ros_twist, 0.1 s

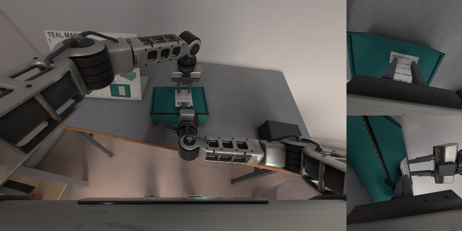R 443 -47 99, 96 0 -26, 26 0 96, 0. L 530 -49 106, 5 0 -100, 0 -100 0, 36. Base. Head 0 56. Camera 111 0 521, 56 0 -83, 0 -100 0

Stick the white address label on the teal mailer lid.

right_twist: {linear: {x: 0.000, y: 0.000, z: 0.000}, angular: {x: 0.00, y: 0.00, z: 0.00}}
right_gripper: {position: 0.002}
left_twist: {linear: {x: -0.001, y: -0.001, z: -0.014}, angular: {x: 0.00, y: 0.00, z: 0.00}}
left_gripper: {position: 0.036}
cmd_vel: {linear: {x: 0.000, y: 0.000}, angular: {z: 0.00}}
head: {pan: 0.00, tilt: 0.00}
